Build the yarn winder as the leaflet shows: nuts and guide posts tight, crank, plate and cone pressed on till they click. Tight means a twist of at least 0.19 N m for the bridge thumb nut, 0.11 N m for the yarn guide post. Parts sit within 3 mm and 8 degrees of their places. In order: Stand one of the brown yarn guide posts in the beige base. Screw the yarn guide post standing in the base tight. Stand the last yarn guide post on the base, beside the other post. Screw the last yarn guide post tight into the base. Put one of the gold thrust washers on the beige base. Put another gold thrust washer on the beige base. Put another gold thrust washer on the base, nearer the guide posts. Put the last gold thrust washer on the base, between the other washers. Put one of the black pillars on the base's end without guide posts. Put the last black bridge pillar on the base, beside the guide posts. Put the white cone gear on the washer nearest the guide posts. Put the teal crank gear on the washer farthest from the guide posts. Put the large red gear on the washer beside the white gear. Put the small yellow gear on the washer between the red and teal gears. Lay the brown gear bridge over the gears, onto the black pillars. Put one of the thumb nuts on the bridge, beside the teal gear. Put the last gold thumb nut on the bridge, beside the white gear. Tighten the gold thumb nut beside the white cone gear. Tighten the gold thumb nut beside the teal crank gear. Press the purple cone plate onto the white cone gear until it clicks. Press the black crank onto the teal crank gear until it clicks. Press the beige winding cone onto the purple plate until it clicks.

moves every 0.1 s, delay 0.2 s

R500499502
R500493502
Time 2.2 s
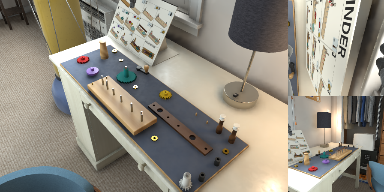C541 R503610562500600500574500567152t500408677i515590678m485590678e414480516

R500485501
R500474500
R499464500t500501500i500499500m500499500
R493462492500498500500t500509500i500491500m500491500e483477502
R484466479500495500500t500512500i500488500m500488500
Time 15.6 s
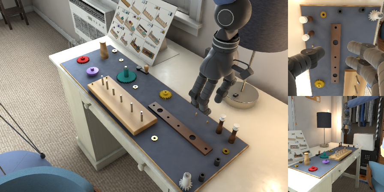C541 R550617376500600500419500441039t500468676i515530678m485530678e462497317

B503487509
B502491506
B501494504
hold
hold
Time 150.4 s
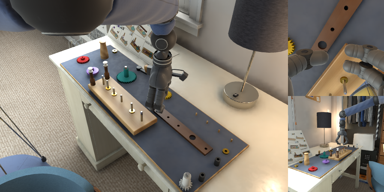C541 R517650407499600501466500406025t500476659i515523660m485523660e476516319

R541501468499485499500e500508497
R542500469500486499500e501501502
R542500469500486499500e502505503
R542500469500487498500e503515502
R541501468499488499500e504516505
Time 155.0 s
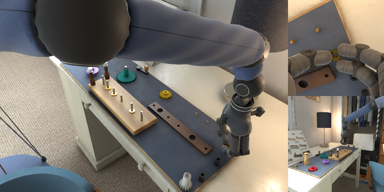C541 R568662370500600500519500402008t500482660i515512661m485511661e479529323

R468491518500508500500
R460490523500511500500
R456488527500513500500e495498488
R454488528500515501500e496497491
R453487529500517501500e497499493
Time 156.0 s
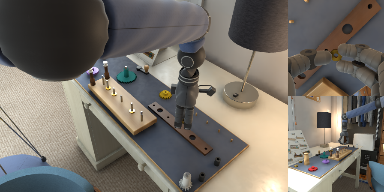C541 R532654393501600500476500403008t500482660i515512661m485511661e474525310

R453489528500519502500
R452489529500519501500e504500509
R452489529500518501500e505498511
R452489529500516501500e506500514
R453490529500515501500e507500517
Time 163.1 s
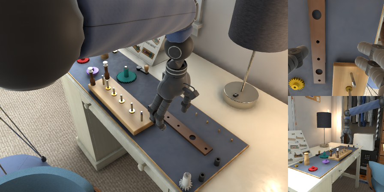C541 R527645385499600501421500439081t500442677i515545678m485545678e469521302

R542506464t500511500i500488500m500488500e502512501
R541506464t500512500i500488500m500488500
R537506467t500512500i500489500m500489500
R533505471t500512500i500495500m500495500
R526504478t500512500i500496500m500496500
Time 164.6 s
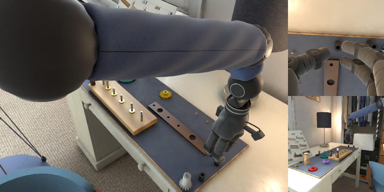C541 R559654359499600501421500438020t500477675i515520677m485519677e472527305

R498513501i500501500m500501500
R498507501
R499502501
R498501500
R498500500
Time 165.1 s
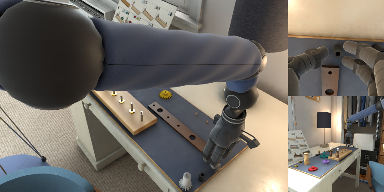C541 R559662359499600501421500438025t500475677i515523678m485523678e472531306

hold
hold
Rt500506499i500495500m500495500
hold
Rt500506500i500495500
Rt500505500i500495500m500495500
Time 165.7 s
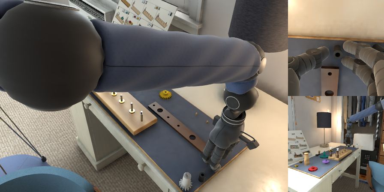C541 R559662359499600501421500438020t500478677i515521678m485521678e472532306

Rt500504500i500495500m500495500
Rt500505500i500495500m500495500
Rt500505500i500495500m500495500
Rt500499500i500498500m500499500
R499496501t500502499i500498499m500498499
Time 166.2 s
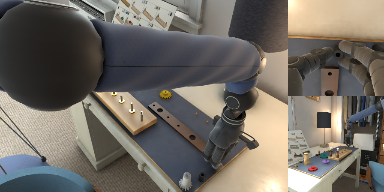C541 R559662359499600501421500438006t500485677i515514678m485514678e472532306

R499494501t500505497i500496498m500497498
R499488501i500497498
R499481500t500506498i500497499m500497499
R499482500i500496499e501492503
R499490500
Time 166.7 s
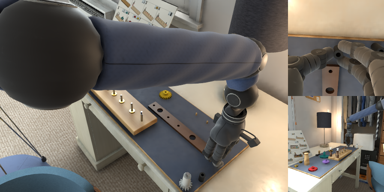C541 R559658359500600501421500438005t500486676i515513678m485513678e472530305

Rt500504499m500496499
hold
hold
R488494507
R478490514
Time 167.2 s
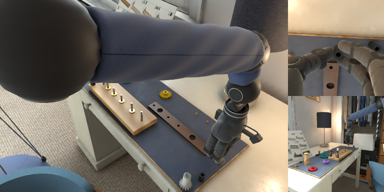C541 R559656359499600501421500438005t500486677i515513678m485513678e472528306

R468487521
R461486527499500500500
R457485530499500501500
R456484531
R454483532500500502500e498492498
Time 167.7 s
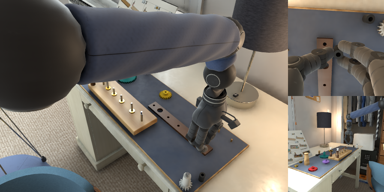C541 R545651368500600500421500438005t500486677i515513678m485513678e469526300

R454483532
R454483532
R454484532500501502500
R454484531
R455484531500500502500e504491509
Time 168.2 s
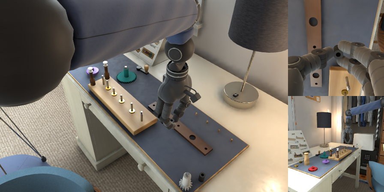C541 R518642387499600500421499439005t500486677i515513678m485513678e467522298

R458487528e505482514
R464491525e505483515
R477501516e505496512
R489510507e504506507
R496509502500500501500
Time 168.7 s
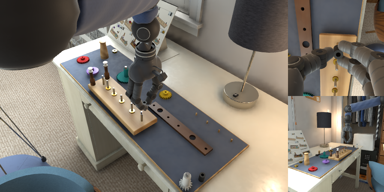C541 R500637399499600499421498439005t500486677i515513678m485513678e469516303

R498503500
hold
hold
hold
hold
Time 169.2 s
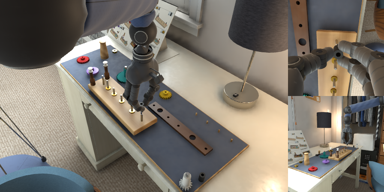C541 R498640400498600499421498439005t500486677i515513678m485513678e470517305

R499502501
R499505501
R499505501
R499504501
R499505501
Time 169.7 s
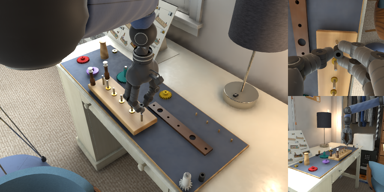C541 R499642400497600499421497439005t500486677i515513678m485513678e470517305

R498506500
R498503500
hold
hold
R499505501
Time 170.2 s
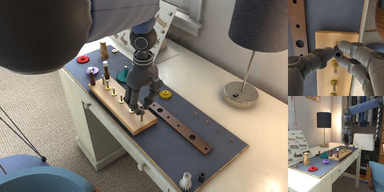C541 R499645400497600499421497439005t500486677i515513678m485513678e471519306

R499511501
R499514500
R499513500
R498513500
R498512500e502506503
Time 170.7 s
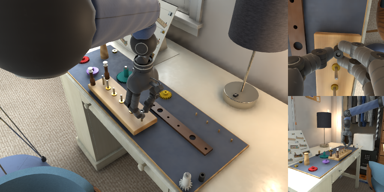C541 R499650400497600499421497439005t500486677i515513678m485513678e472521307

R499508501e501502501
R499504501t500504498i500497498m500498499
Rt500501500i500499500m500499500
Rt500499500i500501500m500501500
Rt500498500i500502500m500502500
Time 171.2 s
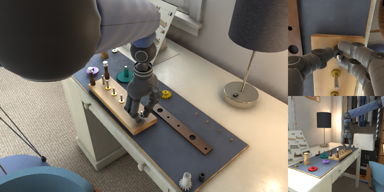C541 R498655401497600499421497439005t500486677i515513678m485513678e473523308

Rt500497500i500504500m500504500
Rt500496500i500505500m500505500
Rt500495500i500506500m500505500
Ri500504500
Ri500502500
hold
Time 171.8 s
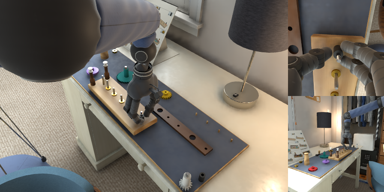C541 R499655401497600499421497439015t500481677i515518678m485518678e473523308

hold
hold
R499490501
R499481500t500497500i500503500m500503500
R503475494500498500500
R509475487500496500500
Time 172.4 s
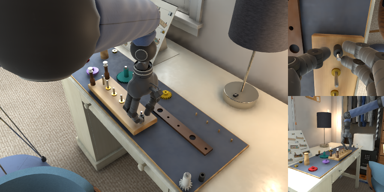C541 R499652400498600499421498439020t500478677i515521678m485521678e472522307

R519484476500492500500
R527495465500487500500e489499480
R531501460500484500500e489501480
R532501461500482499500e490500483
R531500461500481499500
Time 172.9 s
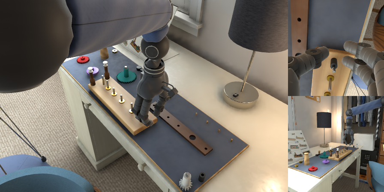C541 R510646386497600500433498425025t500476677i515523678m485523678e466520297

R531500461500480499500
R531500460500480498500
R532500460500480498500
R531500461500481499500e496500494
R530501462500482499500e498500497
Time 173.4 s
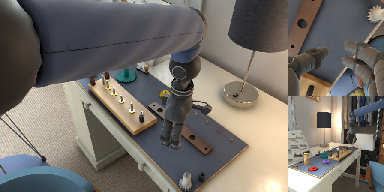C541 R526647367499600500461499408025t500476677i515523678m485523678e462520290

R527500466500485499500e499502498
R523501469500489499500e499508497
R517505478500493499500e501512499
R510509486499496499500e503513502
R504505495499498499500
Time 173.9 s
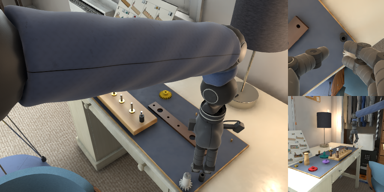C541 R541648348499600501488501401025t500476677i515523678m485523678e460521287

R500500500
hold
hold
R499507500
R499516500
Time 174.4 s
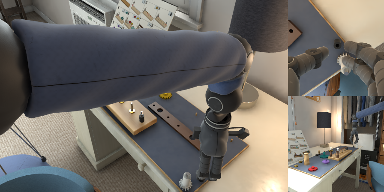C541 R543651345499600500491500400025t500476677i515523678m485523678e460524287

R499520500
R499518501
R499512501e503516502
R498507501e500515498
R498504500
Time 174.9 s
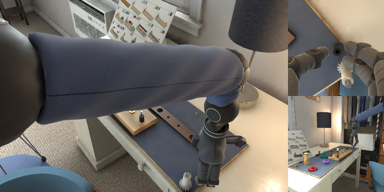C541 R544660345499600500491500400025t500476677i515523678m485523678e462527289

R498502500
Rt500505500i500495500m500495500
Rt500506500i500494500
R499498501i500494500m500495500
Rt500506500i500494500m500494500
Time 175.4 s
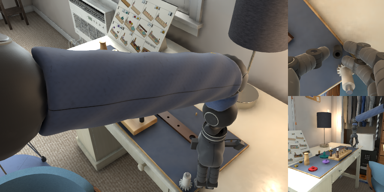C541 R544662345499600500491500400018t500479677i515520678m485520678e462531288

Rt500505500i500494500m500495500
Rt500506500i500494500m500494500
Rt500506500i500494500m500494500
Rt500502499i500498499m500498499
Rt500504498i500496498m500497498
Rt500505496i500495497m500496497
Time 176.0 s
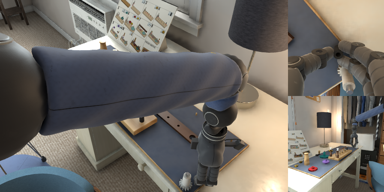C541 R544662346499600500491500400005t500486678i515513679m485513679e462531288

R499498500t500507497m500495498
R499494500i500495498
R498490500
R498485500
R498482500
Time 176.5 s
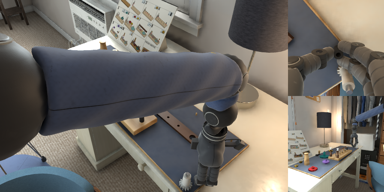C541 R544661345499600500491500400004t500486676i515513678m485513678e461530288

R499486501
hold
hold
hold
R496487503
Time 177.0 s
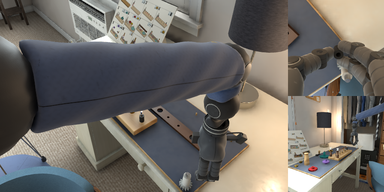C541 R544656345500600500491500400004t500486676i515513678m485513678e461529287

R492476508500499500500
R483472520500497500500
R475475531500495500500
R470482539500494500500e503492505
R467488542500493500500e506494509
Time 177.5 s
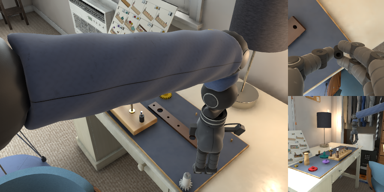C541 R540649349500600500493500400004t500486676i515513678m485513678e459527285

R465492544500492501500e507495510
R463494544500492501500e509496514
R464493544500491501500
R464492544500491501500
R464492544500491501500
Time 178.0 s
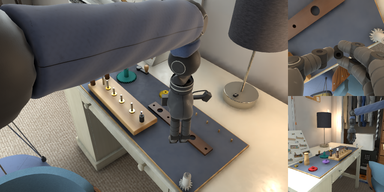C541 R523643371500600500506500400004t500486676i515513678m485513678e461523289

R463493545500490501500e513495521
R464494544500490501500e513493522
R465494544501490500500e513494525
R464494544501490500500
R464493544500490501500
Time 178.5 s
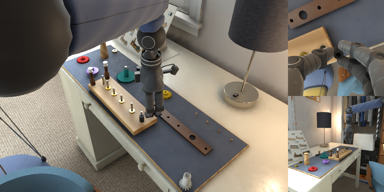C541 R504640395500600499524499403004t500486676i515513678m485513678e468519300

R464493544500490501500
R464493544500490501500e514493535
R465493544500490501500e514493538
R465493545501491500500e512485543
R463493544501491500500e509477547
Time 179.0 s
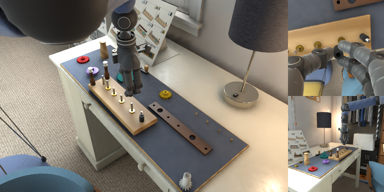C541 R484637421500600499543499410004t500486676i515513678m485513678e478515323

R463493543500492500500e509484547
R464493543500493501500e508492547
R466496542500493501500e507496547
R470502537500494501500
R475509530501496500500
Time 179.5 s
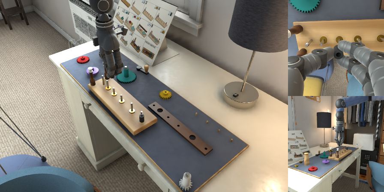C541 R466634442500600499555499417004t500486676i515513678m485513678e482507345

R485514518501498500500
R493515507
R498510501
hold
hold
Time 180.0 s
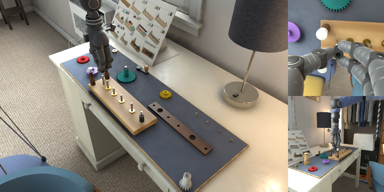C541 R456639455500600499561499420004t500486676i515513678m485513678e484510362

hold
R498501500
R497503499
R497504499
R498504500
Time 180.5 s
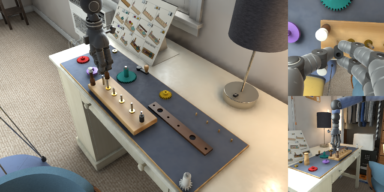C541 R456641455500600499561499420004t500486676i515513678m485513678e485512362

R499505500
R499505500
hold
hold
hold
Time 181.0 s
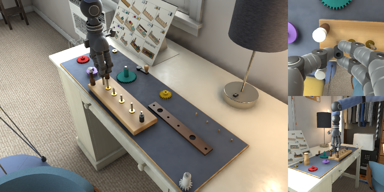C541 R456644455500600499561499420004t500486676i515513678m485513678e485514362

R499505501
R499512501
R499515501e502508501
R499514501e502508501
R499513500
